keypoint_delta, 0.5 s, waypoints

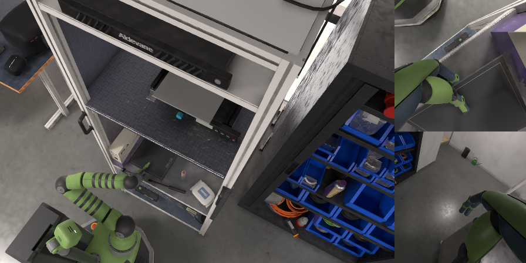R -115 1433 -18, 0 100 0, 88 0 -47, 118, tips 15 -28 141, 23 110 144, 6 110 144. L -160 1824 666, 46 33 82, 19 -94 28, 2, tips 15 -33 146, 24 -50 144, 6 -50 144. Camera 1891, 6 90 44, 100 -7 0

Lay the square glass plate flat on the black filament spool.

L500500500502491502499507498t500504501i499495500m500495500
